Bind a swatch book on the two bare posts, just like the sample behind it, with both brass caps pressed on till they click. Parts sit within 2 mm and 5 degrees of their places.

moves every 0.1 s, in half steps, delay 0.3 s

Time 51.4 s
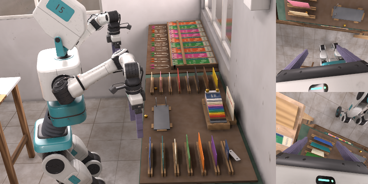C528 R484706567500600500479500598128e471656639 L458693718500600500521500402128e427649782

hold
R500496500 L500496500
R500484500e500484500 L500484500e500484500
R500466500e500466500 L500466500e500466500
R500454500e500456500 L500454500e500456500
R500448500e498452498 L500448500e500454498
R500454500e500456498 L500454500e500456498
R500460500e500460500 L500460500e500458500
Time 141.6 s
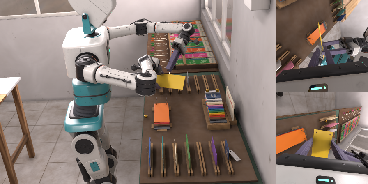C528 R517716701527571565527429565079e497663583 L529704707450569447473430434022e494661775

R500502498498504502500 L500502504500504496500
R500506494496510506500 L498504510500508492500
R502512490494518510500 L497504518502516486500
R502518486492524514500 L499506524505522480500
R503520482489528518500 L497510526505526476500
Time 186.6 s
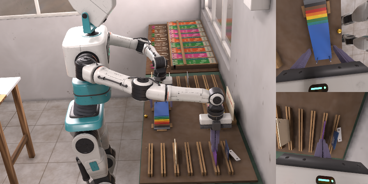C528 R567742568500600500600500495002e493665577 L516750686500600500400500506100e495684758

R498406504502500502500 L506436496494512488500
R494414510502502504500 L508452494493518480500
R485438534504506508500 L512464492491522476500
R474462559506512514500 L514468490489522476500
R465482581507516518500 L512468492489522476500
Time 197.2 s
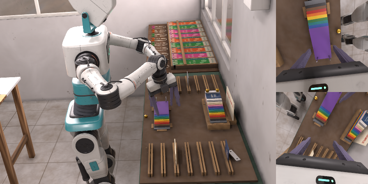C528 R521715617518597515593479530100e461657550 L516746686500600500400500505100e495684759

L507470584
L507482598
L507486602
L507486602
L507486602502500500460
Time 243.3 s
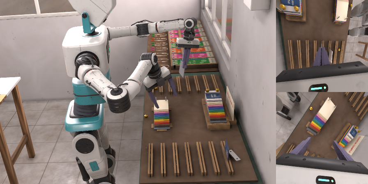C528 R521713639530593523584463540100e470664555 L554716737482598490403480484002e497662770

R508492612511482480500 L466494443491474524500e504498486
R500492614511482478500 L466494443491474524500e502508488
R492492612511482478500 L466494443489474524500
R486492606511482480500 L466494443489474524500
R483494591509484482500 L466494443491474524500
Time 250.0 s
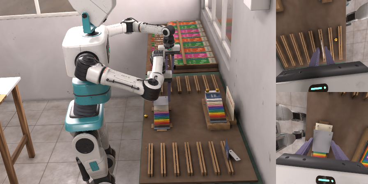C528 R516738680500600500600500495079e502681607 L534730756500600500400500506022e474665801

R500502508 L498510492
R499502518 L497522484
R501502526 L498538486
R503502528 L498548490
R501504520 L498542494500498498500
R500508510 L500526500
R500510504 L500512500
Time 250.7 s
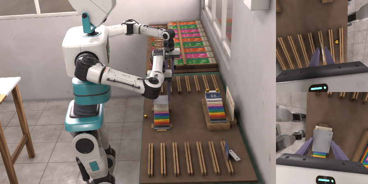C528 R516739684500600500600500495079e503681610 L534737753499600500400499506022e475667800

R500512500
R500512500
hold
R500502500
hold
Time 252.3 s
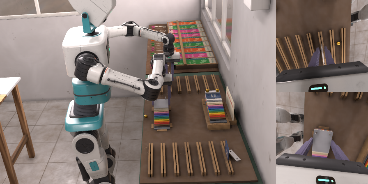C528 R516746687500600500600500495079e502684613 L534742753500600500400500505022e475670799

hold
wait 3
R500480500 L500484500
R500460500500500498500 L500464500
R500446502502494494500 L500438500
R502442504504488490500 L500416500
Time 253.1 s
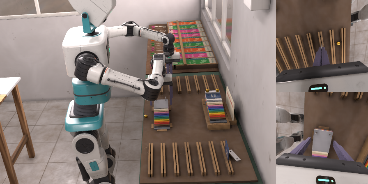C528 R516746687500600500600500495100e502684613 L534742753500600500400500505002e475670799

R504452506507482484500 L500414496500498504500
R504464508509476478500 L498424488498496506500
R506472510509474476500 L497448472496488512500e525474479
R504472510509474476500 L496472456493482518500
R504472510509474476500 L498488448493478522500
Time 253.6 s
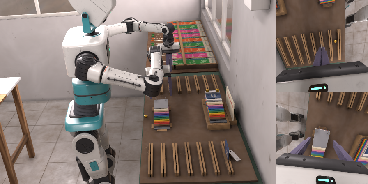C528 R516733687508600504600492504100e504678611 L534724753500600500400500504002e476663800

R504472510509474476500 L496494442491474522500
R504472510509474478500 L494496440489474522500
R504472512509474478500 L496496440489474524500
R504472512509474476500 L496496440491474524500
R502470510511474476500 L496498440491474524500
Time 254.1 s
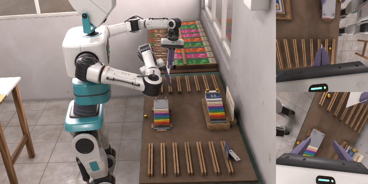C528 R518725690529594518591468526100e504675605 L533716740484598492402483487002e485661791

R500468510511474476500 L496496440489474524500
R502470512509474476500 L498494438489474524500
R502470512509474478500 L498494438491474522500
R502470512509474478500 L498494438491474522500e513508468
R502478512509478480500 L498494438489474524500e511508470
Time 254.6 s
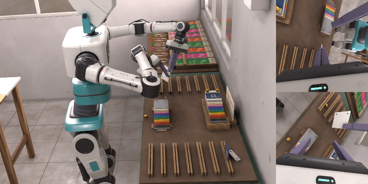C528 R518716693542583535572445543100e502673597 L532715724466591476415459466002e492664779

R504490512506484486500 L498494440489474524500
R508504514504492492500 L500494444491474522500
R512514514 L502494450493476520500
R510512510 L499496464494484514500
R504506504 L501496478496492508500
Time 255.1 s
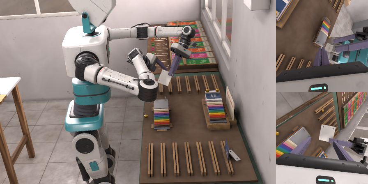C528 R519710697548571551549430552100e499673589 L532713706454578458438438452002e496667770

R502502502 L500498490498496504500
hold
hold
hold
R506508506
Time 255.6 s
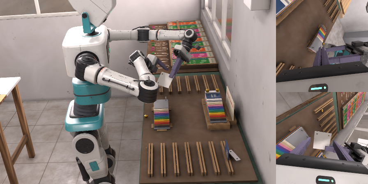C528 R521712699548570552548429552100e499675590 L532712697452571448452429448002e497669766

R512518512
R512520512
R508514508
R504506504500498500500
R502502502 L500500500
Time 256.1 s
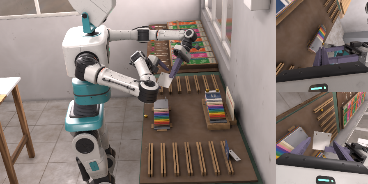C528 R522714701548570552548429552100e499676591 L532712698452571448452429448002e497670766

hold
R500500500500500500469
hold
hold
hold
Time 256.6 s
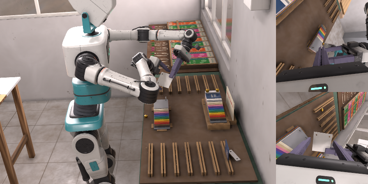C528 R523716702548571552548429552100e499677592 L532712698452571448452429448002e497670766

hold
hold
hold
hold
L500500500500500500520
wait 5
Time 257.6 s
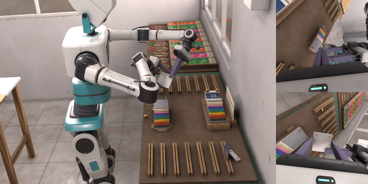C528 R523716702548571552548429552079e499677592 L532712698452571448452429448002e497670766

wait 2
L510484512
L521468523
L523466525
L519472521
L512484510
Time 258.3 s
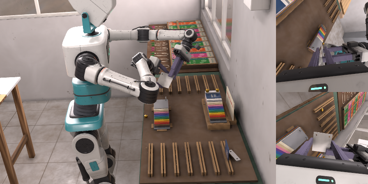C528 R523716702548571552548429552079e499677592 L533711699452571448452429448022e497669766

L504494502
hold
hold
hold
hold
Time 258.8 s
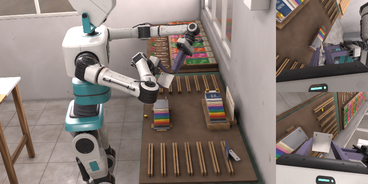C528 R523716702548571552548429552079e499677592 L537704703452571448452429448022e499664763

L500502500
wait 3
B500500504
B500500518
R500498502 L500498502 B500500536
B500500551
L500500504 B500500558
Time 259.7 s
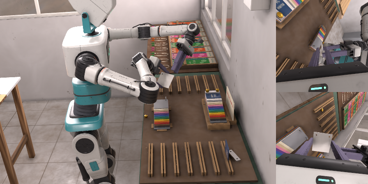C528 R523716702547571553547429552079e499677593 L537705703452571448452429448022e498665764

R500500502 B500500557
B500500548
B500500533
R500500498 B500500514
R502500496 L502500496
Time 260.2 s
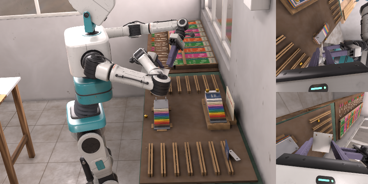C528 R517716722537571560537429560079e514677610 L530705726463571440463429440022e482664778

hold
hold
hold
R500502494498504502500 L500500502502504496500
R503506484496510506500 L500502504504508492500
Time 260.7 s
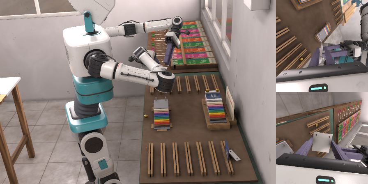C528 R515716728533571563533429562079e518677616 L528705732467571438467429438022e476664781

R503512474494518512500 L498506506506514486500
R501518464491524516500 L498508510509520480500
R501522458489526518500 L500510512511524476500
R504522454489528520500 L500510512513524474500
R504522454489530520500 L498510512513524474500
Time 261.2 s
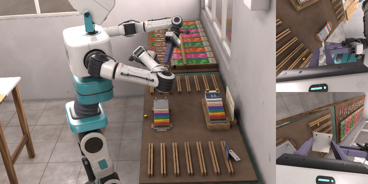C528 R515718725534574558542433561079e518677616 L528705733467574442458433438022e476664782

R502522454487530520500 L500510512513524476500
R501522456487528520500 L500510510511524476500
R501522456489528520500 L500508510511524476500
R500522454489530520500 L500508512513524476500
R500520454487530520500 L502508512513524474500
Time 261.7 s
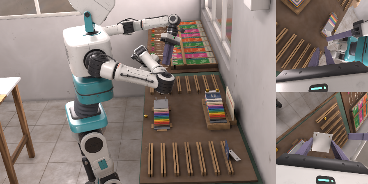C528 R516724712533585540568449552079e518678615 L527708737475587459431454444022e473662786

R501520456487528520500 L502508512511524476500e485490520
R499520456489528520500 L502508510511524476500
R498522454489530520500 L502508510511526476500
R498520454487528520500 L502508510513524476500
R499518458489528520500 L504506510513524476500
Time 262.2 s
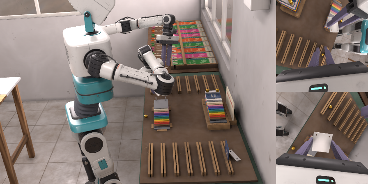C528 R516729700524594522589469535079e517679613 L527711740488596474411478459022e470660791

R499520458489528520500 L504506510511524474540
R497518460489526518500 L502506510511524474540
R497514464489524516500 L502506510511524476540
R499510474492518512500 L504506508513524476540
R499508482496512508500 L504506508513524476540
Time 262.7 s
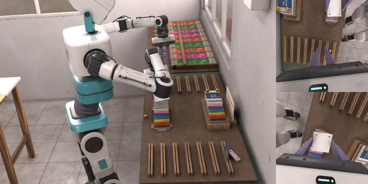C528 R516735687509599507599490510079e516681609 L528713743507599486402505481022e465660797

L502504508511522478540
R500502498 L500504506509520480538
R500500500498500500500 L502502504506514486500
L502500504504508494500
R502500500500500500500
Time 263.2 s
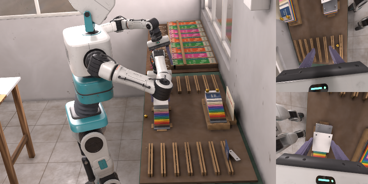C528 R516738681500600500600500495079e515682606 L529714745528596494404528505062e458661802

L500500500
R500500500
hold
hold
R500502508
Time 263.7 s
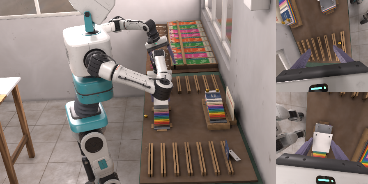C528 R516738681500600500600500495079e515681607 L529714746533594495407534514100e456662804

R501502518 L500500500500500498500
R501502528500502500500
R503504534
R503504528
R501504518
R500506508
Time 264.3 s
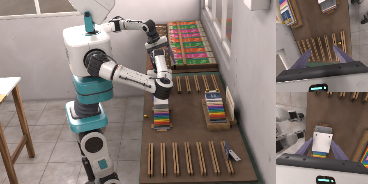C528 R516738684500600500600500495079e516682610 L529714746534594495407535513100e456662804

R500510504
R500512502
R500512500
R500508498
hold
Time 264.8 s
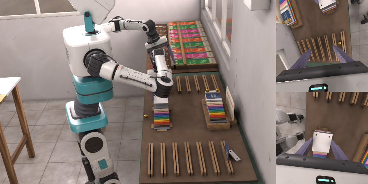C528 R516740689500600500600500494079e516683615 L529714746534594495407535513100e456662804

hold
R500510500
R500520500
R500518500
R500508500500500500521
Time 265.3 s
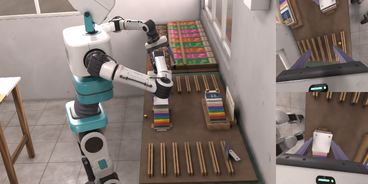C528 R516742689500600500600500495079e516684614 L529714746534594495407535513100e456662804

hold
hold
hold
hold
hold
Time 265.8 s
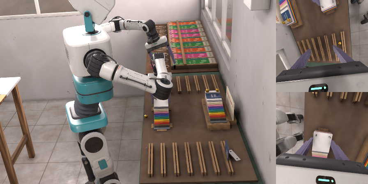C528 R516745689500600500600500495089e515685614 L529714746534594495407535513100e456662804

R500482498
R502464492
R513454474498500500500
R526454453
R536470429496500500500
R545486413494500502500
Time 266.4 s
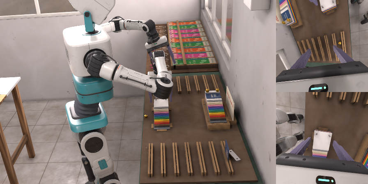C528 R516741688500600500600500495100e516683614 L529714746534594495407535513100e456662804

R549492408494500502500
R549492406494500500500
R547492406492500500500
R547492406
R549492406494500500500
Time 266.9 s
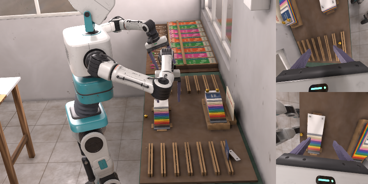C528 R527734668500600496600500495100e513677598 L529714746534594495407535513100e456662804

R549494406492500500500
R549494408492500500500
R549492408494502500500
R547492406494502500500
R547492406492500500500
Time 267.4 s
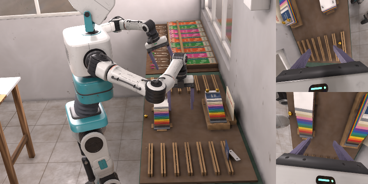C528 R541732642500600491600500495100e506672582 L529714746534594495407535513100e456662804

R549492406492500500500
R549492406494500500500
R549492408494500500500
R549492408492500500460
R549492406492500498460
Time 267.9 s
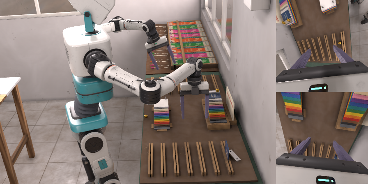C528 R555730616499599485600500494100e501668575 L529714746534594495407535513100e456662804

R549492406494500498460
R549492406494500500460
R549494410492498500460
R547496414492500498474
R543500423492500498500
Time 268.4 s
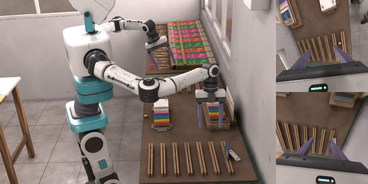C528 R569727589498598480600500494066e500666574 L529714746534594495407535513100e456662804

R532510445
R519518471
R508516488
R504512498
hold
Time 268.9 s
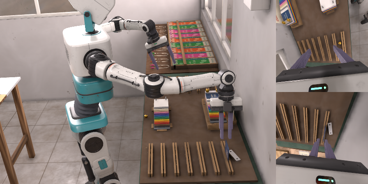C528 R580728568498597475600501494022e506664581 L529714746534594495407535513100e456662804

hold
hold
hold
R500510492
R500524486
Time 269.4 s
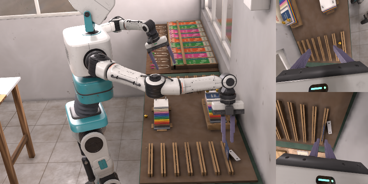C528 R581730566499597474600500494022e507665582 L529714746534594495407535513100e456662804

R500540488
R502548492
R502540496
R500524498
R500510500
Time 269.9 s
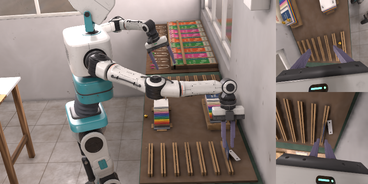C528 R581737564499597475600500494022e507667583 L529714746534594495407535513100e456662804

hold
R500500500
R500500500498500500478
hold
hold
hold
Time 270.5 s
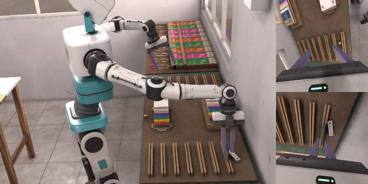C528 R581741564499597474600500494022e507669584 L529714746534594495407535513100e456662804

hold
hold
hold
hold
R500484500
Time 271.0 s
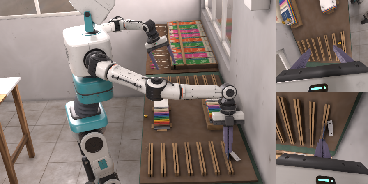C528 R581741563499596474600500494002e507669584 L529714746534594495407535513100e456662804

R500466500
R500438500
R500414500
R496408502502500502500
R494414510
R483438533502504506500
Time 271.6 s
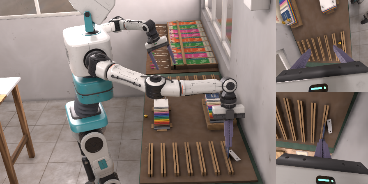C528 R582731564499596474600499495002e507666582 L529714746534594495407535513100e456662804

R472464557504508512500
R461484579504512514500
R455496595505514516500
R451500596507512518500
R451502598509512518500e512496514
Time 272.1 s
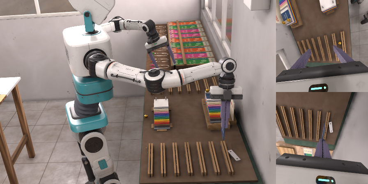C528 R577714573493597476599505491002e507659582 L529714746534594495407535513100e456662804

R451502600509514518500e508484512
R451500600507514518500e511480516
R451500600507514518500e511480520
R451500600509514518500e513478520 L500500498
R451500600509514518500e513474524 L496500490498504498500
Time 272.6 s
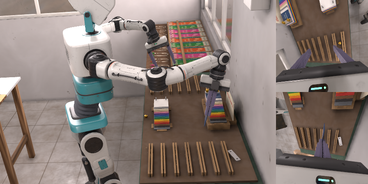C528 R563713600475595483595521479002e509658585 L529714746534594495407534513100e456662804

R453500600507514516500e513476526 L493498476496508494500
R453500600507514516500e513478528 L487494458494516488500e490500510
R452498602509514516500e515488531 L482490439493524482500
R452498602509514518500e515502533 L478490429491526480500
R453500600507514518500 L477490425489526480500
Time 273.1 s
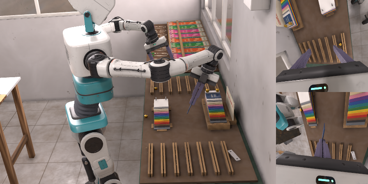C528 R549713627458591493588538470002e513652591 L528714742537592492409538517100e456663804

R453500600507514516500 L477490425489528478500
R453498600507514516500 L477490425491528478500
R453496600507514516500 L477490425491528480500
R455498599507514516500 L476490427489528480500
R455498599509514516500 L482496439491522484500
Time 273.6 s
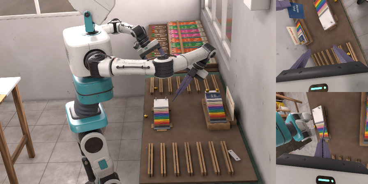C528 R535713655444583505576553462002e517652600 L522711722551582473426558535100e453665806

R455498599509514516500e509516534 L492502454494516488500
R461498587508512514500e509512536 L503510468
R468498571506510512500e505512530 L511516482498502498500
R480498545504508508500 L510512492
R491498522 L504506498
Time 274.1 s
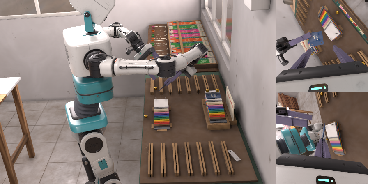C528 R522712682433572517561567457002e520657611 L518710705556571457444570544100e454671804

L500502498
hold
hold
hold
hold
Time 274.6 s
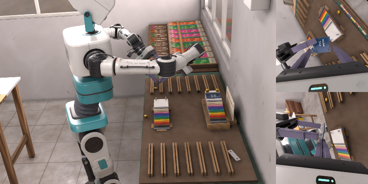C528 R518712691431569522556570456002e521659616 L520712703556570456444571543100e455673803

L506510494
L514518490
L514518488
L510514490
L506508496
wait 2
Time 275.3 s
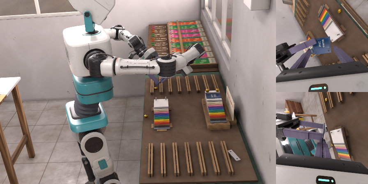C528 R518712691431569522556570456002e521659616 L522715702556571456444571543100e457675801

L500500500500502500469
hold
hold
hold
hold
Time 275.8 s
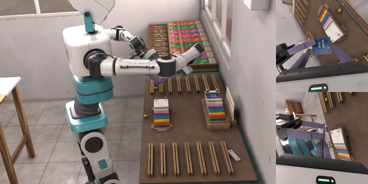C528 R518712691431569522556570456002e521659616 L523716701556570456445571544099e457676800

hold
hold
hold
R500500500500500500520
hold
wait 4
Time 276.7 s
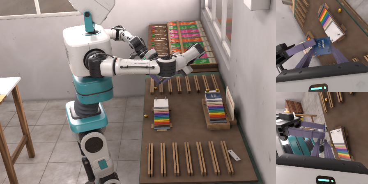C528 R518712691431569522556570456022e521659616 L523716701555571456445571544079e457675800

R512486490
R527472477 L500500498500498502500
R537472457498504496500 L498506494504494506500
R544482441496510492500 L496514488506490512500
R547504426492516486500 L495522482507484520500
R547524416491518482500 L495526476509480524500
